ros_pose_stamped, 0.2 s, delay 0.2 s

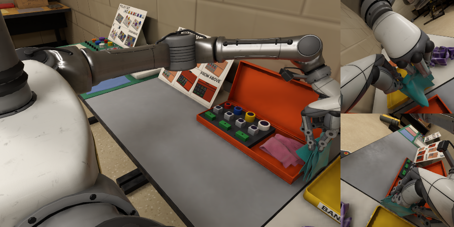R 648 -133 185, 1 -18 -98, -6 98 -18, 0, tips 17 39 135, 27 53 135, 6 53 135, -11 47 60. L 735 -129 184, 1 -17 -99, -6 98 -17, 0, tips 17 -39 135, 27 -53 136, 6 -54 135, -11 -47 60. Base. Camera 92 -310 585, 45 70 -56, 84 -55 0
right_pose: {position: {x: 0.6485, y: -0.1333, z: 0.1855}, orientation: {x: -0.030, y: 0.996, z: -0.088, w: 0.000}}
right_gripper: {position: 0.0000}
right_thumb: {thumb_x: 0.0166, thumb_y: 0.0391, thumb_z: 0.1350}
right_index: {index_x: 0.0265, index_y: 0.0526, index_z: 0.1353}
right_middle: {middle_x: 0.0059, middle_y: 0.0535, middle_z: 0.1350}
right_ring: {ring_x: -0.0108, ring_y: 0.0469, ring_z: 0.0603}
left_pose: {position: {x: 0.7347, y: -0.1287, z: 0.1837}, orientation: {x: -0.032, y: 0.996, z: -0.086, w: 0.004}}
left_gripper: {position: 0.0000}
left_thumb: {thumb_x: 0.0166, thumb_y: -0.0391, thumb_z: 0.1350}
left_index: {index_x: 0.0266, index_y: -0.0534, index_z: 0.1355}
left_middle: {middle_x: 0.0062, middle_y: -0.0544, middle_z: 0.1350}
left_ring: {ring_x: -0.0114, ring_y: -0.0470, ring_z: 0.0604}
base: {forward: 0.0000, left: 0.0000, turn_left: 0.000}

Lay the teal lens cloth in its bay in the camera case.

right_pose: {position: {x: 0.6482, y: -0.1335, z: 0.1856}, orientation: {x: -0.030, y: 0.996, z: -0.088, w: 0.001}}
right_thumb: {thumb_x: 0.0226, thumb_y: 0.0822, thumb_z: 0.1120}
right_index: {index_x: 0.0187, index_y: 0.0325, index_z: 0.1252}
right_middle: {middle_x: 0.0050, middle_y: 0.0349, middle_z: 0.1235}
right_ring: {ring_x: -0.0108, ring_y: 0.0470, ring_z: 0.0603}
left_pose: {position: {x: 0.7348, y: -0.1285, z: 0.1837}, orientation: {x: -0.032, y: 0.996, z: -0.086, w: 0.004}}
left_thumb: {thumb_x: 0.0226, thumb_y: -0.0831, thumb_z: 0.1120}
left_index: {index_x: 0.0195, index_y: -0.0336, index_z: 0.1255}
left_middle: {middle_x: 0.0051, middle_y: -0.0360, middle_z: 0.1234}
left_ring: {ring_x: -0.0114, ring_y: -0.0470, ring_z: 0.0605}
base: {forward: 0.0559, left: -0.0008, turn_left: 0.001}
